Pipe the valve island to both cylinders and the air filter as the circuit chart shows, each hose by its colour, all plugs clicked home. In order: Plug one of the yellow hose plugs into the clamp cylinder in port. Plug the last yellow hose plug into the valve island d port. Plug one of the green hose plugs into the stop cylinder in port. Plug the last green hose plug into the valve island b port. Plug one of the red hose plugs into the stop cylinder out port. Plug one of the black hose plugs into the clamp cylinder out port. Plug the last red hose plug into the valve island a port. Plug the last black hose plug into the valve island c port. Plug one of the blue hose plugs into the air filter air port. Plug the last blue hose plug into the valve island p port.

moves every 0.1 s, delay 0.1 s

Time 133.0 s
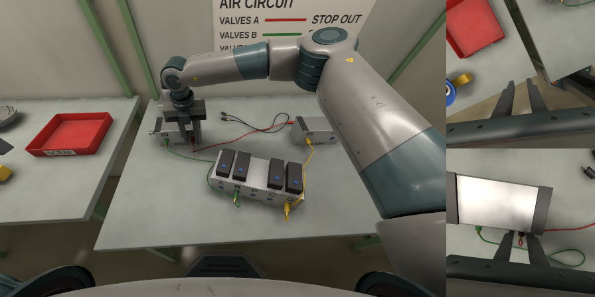C550 R472621355501600499599499510029e554538340 L384569304500600500597499475030e337540246

R502467492500507500500
R505456489500517500500
R517457496500527500511
R537468510500533500500e531476496
R555482525500534500500e546484496
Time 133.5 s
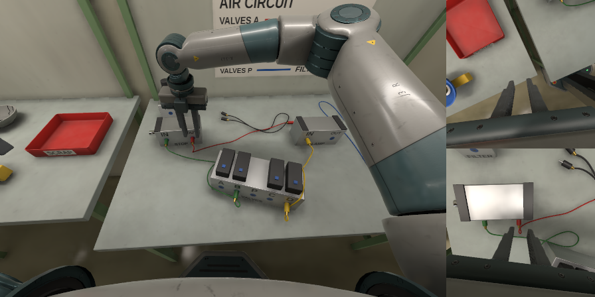C550 R475607354500600500599499489040e557530339 L384569304501600500597499475030e337540246

R567492534500534500500e553493496
R571497538500532500500e553499495
R572499539500532500500e552501493
R572499539500531500500e547501492
R572499539500531500500
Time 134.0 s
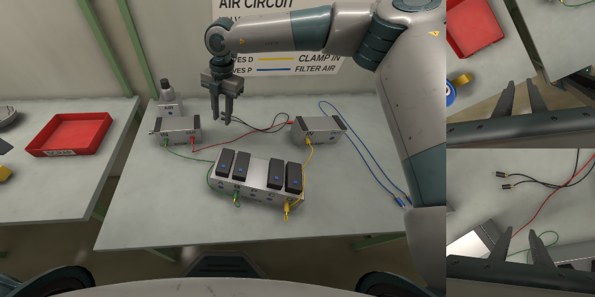C551 R507604371500600499578500438040e584525336 L384569304501600500597499475030e337540245

R572499539500531499500
R572499539501532499500
R572499539501532499500
R573499539501531499500
R573499539500531500500e523506492
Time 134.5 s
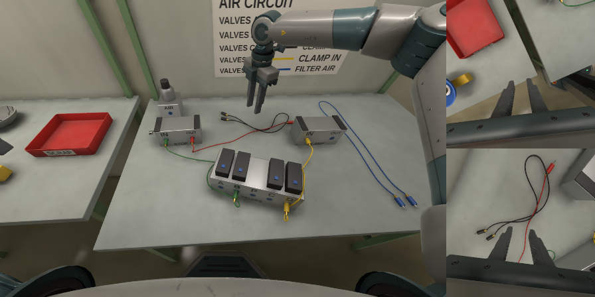C551 R538604389500600499541500409040e600528332 L384569304500600500597499475030e337540245

R573499539500531500500e517505494
R571501539501532499500
R569504537501532499500
R559513532501532499500
R545524523501530499500
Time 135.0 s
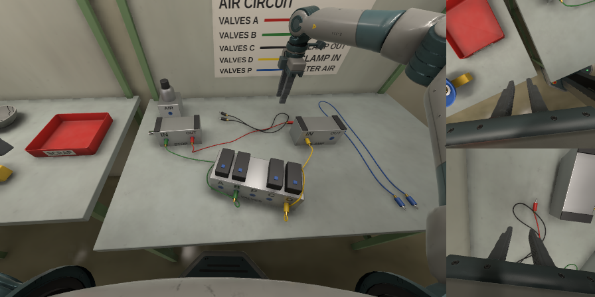C550 R565605405499600499498499400040e606530330 L384569304500600500597499475030e337540245

R527529514501526499500
R513528506501519499500
R505519502501512500500
hold
R501503499
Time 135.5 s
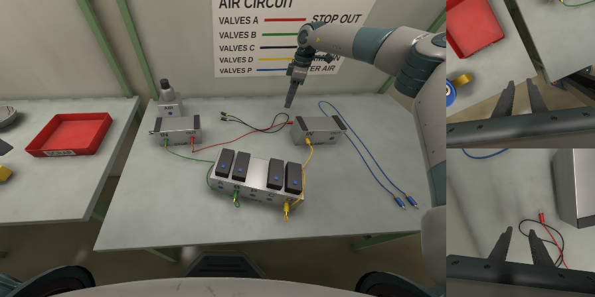C551 R575616410500600499466499406040e606538331 L384569304500600500597499475030e337540245

hold
hold
hold
R500508499500500500482
R500518500
R500526500
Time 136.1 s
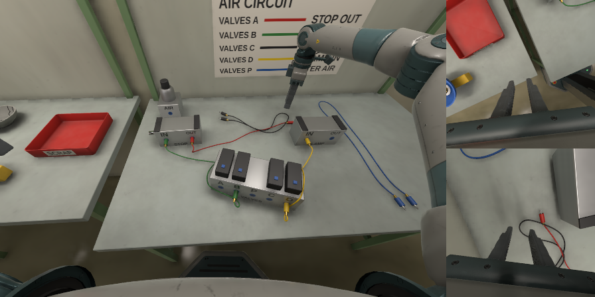C551 R575617410500600500466500406035e606538331 L384569304500600500597499475030e337540245

R500529500
R500526500
R500522500
R500513500
R500506499
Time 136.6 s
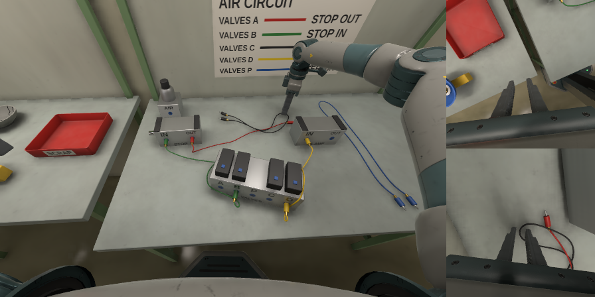C551 R574628410500600499466499406022e605544332 L384569304500600500597499475030e337540245

hold
hold
hold
R501499499500500500478
hold
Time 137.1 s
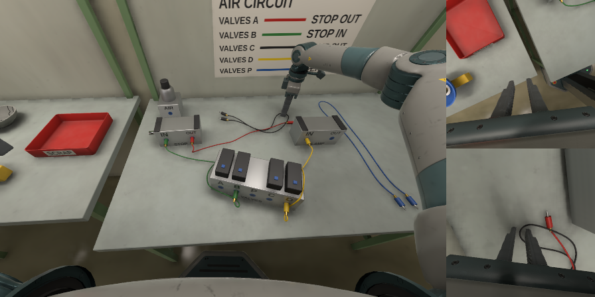C551 R574630410500600500466500406022e605545332 L384569304500600500597499475030e337540245

hold
hold
hold
hold
R502489498
R504478498500501500500
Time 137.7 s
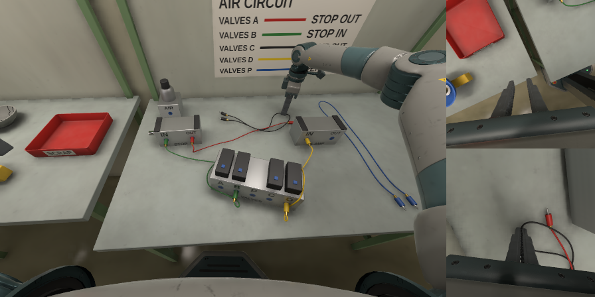C551 R574630410500600500466500406003e605545332 L384569304500600500597499475030e337540245

R508470497500505500500
R512471495500510500500
R519479493500518500500e510484493
R524489491500526500500e514490492
R528495490500531500500
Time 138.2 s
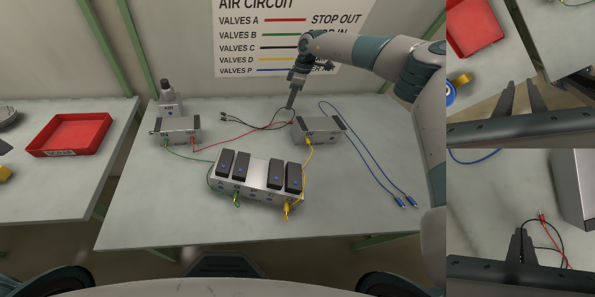C551 R578620409500600500456500410003e608539330 L384569304500600500597499475030e337540245

R529498489500532500500
R529499488500532500500
R529501486500533500500
R529505482500532500500
R529508479500531500500
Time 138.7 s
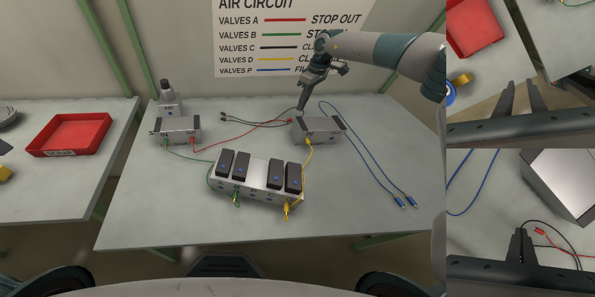C551 R591619404500600500416500445003e620537324 L384569304500600500597499475030e337540245

R525511479500528500500
R518512482500524500500
R506515486500515500500
R495516491500508500500
R489517494e496504503
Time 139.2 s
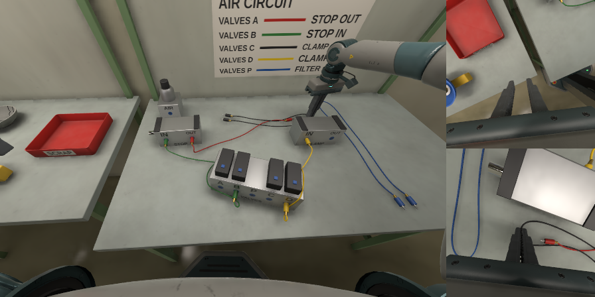C550 R599624397500600500403500477003e627538319 L384569304500600500597499475030e336540245

R487515495
R491509496
R496504497500500500519
hold
hold
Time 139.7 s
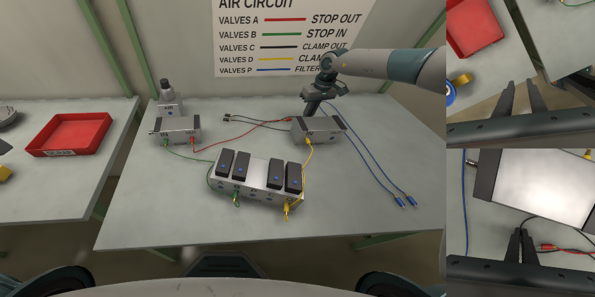C550 R595630395500600500402500479022e626539320 L384569304500600500597499475030e337540245

R500499500
R500497500500500501508
R500490499
R501481499
R500470499
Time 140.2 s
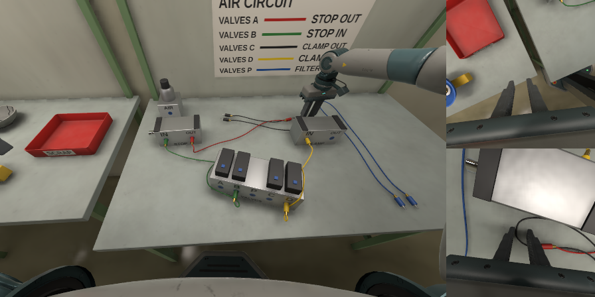C551 R595629396500600500402500479030e626538320 L384569304500600500597499475030e337540245

R500465499
R500467499
R501475499
R501485499
hold
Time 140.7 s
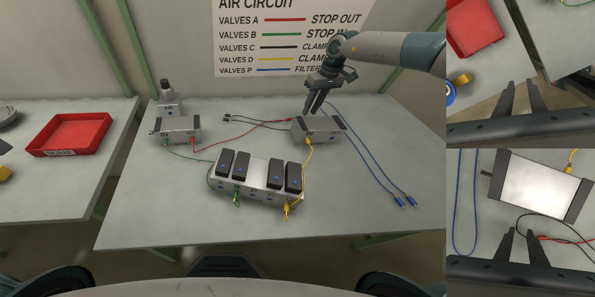C550 R595616396500600500402500479030e627532318 L384569304500600500597499475030e337540245

hold
hold
R501491499500504500500
R499483499500509500518
R493478500500519500500
